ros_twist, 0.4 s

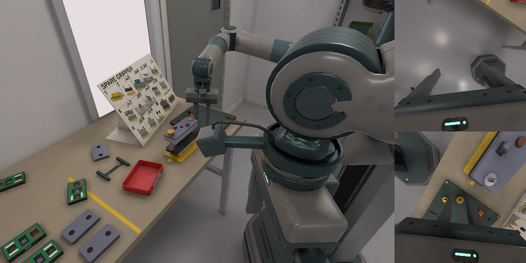R 523 -237 49, 0 0 -100, 99 -16 0, 36. L 462 429 276, 0 0 -100, 0 -100 0, 128. Base. Camera 563 588 604, -2 -81 -59, -100 3 -1

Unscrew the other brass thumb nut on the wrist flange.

right_twist: {linear: {x: 0.042, y: 0.058, z: 0.193}, angular: {x: 0.00, y: 0.00, z: -1.63}}
right_gripper: {position: 0.036}
left_twist: {linear: {x: 0.000, y: 0.000, z: 0.000}, angular: {x: 0.00, y: 0.00, z: 0.00}}
left_gripper: {position: 0.128}
cmd_vel: {linear: {x: 0.000, y: 0.000}, angular: {z: 0.000}}
